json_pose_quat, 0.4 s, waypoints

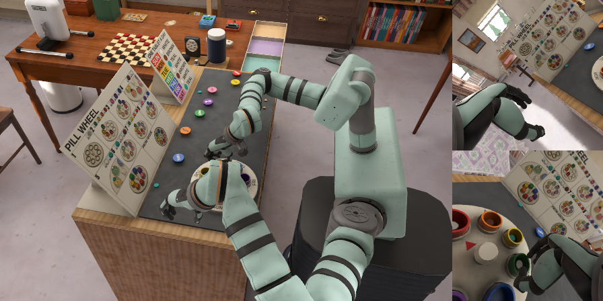R 507 -25 46, -9 -2 -100, 100 0 -9, 12, tips 15 22 91, 14 56 92, 5 36 61. L 510 300 209, 0 0 -100, -100 7 0, 45, tips 13 -11 105, 18 -69 106, 3 -68 105. Camera 325 713 881, 15 -68 -72, -98 -22 1
{"right": {"position": [0.507, -0.025, 0.046], "rotation": [0.027, -0.707, -0.706, 0.038], "gripper": 0.012, "thumb": [0.015, 0.022, 0.091], "index": [0.014, 0.056, 0.092], "middle": [0.005, 0.036, 0.061]}, "left": {"position": [0.510, 0.300, 0.209], "rotation": [0.003, 0.682, -0.732, 0.000], "gripper": 0.045, "thumb": [0.013, -0.011, 0.105], "index": [0.018, -0.069, 0.106], "middle": [0.003, -0.068, 0.105]}}

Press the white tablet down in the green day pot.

{"right": {"position": [0.509, -0.025, 0.052], "gripper": 0.027, "thumb": [0.013, 0.011, 0.092], "index": [0.013, 0.070, 0.093], "middle": [0.005, 0.036, 0.062]}, "left": {"gripper": 0.046, "thumb": [0.013, -0.010, 0.105], "middle": [0.003, -0.069, 0.106]}}
